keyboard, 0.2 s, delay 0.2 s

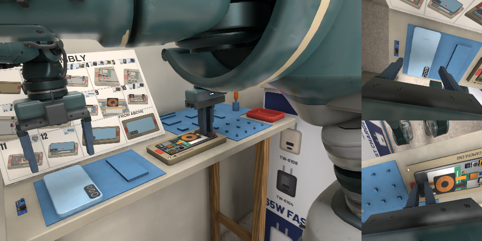R 59 239 636, -1 100 0, -79 0 -61, 14. L -244 197 414, 0 100 0, 80 0 61, 92. Base. Camera 271, -2 31 95, 100 6 0

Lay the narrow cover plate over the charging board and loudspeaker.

R> a1 s1 z15
